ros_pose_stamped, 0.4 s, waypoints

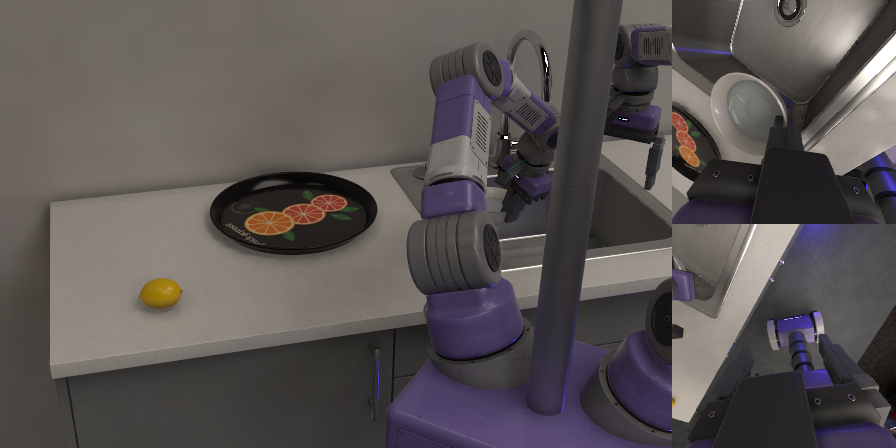R 426 51 285, 0 0 -100, 0 -100 0, 94. L 562 281 85, 13 29 -95, -39 -86 -32, 5. Camera -1085 -285 984, 76 45 -48, 51 -86 0
right_pose: {position: {x: 0.4264, y: 0.0508, z: 0.2849}, orientation: {x: 1.000, y: 0.000, z: 0.000, w: 0.000}}
right_gripper: {position: 0.0940}
left_pose: {position: {x: 0.5624, y: 0.2814, z: 0.0851}, orientation: {x: -0.964, y: 0.210, z: -0.032, w: 0.159}}
left_gripper: {position: 0.0047}

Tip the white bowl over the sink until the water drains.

right_pose: {position: {x: 0.4265, y: 0.0507, z: 0.2848}, orientation: {x: 1.000, y: 0.000, z: 0.000, w: 0.000}}
left_pose: {position: {x: 0.6003, y: 0.2686, z: 0.0830}, orientation: {x: -0.956, y: 0.244, z: -0.042, w: 0.158}}
left_gripper: {position: 0.0003}
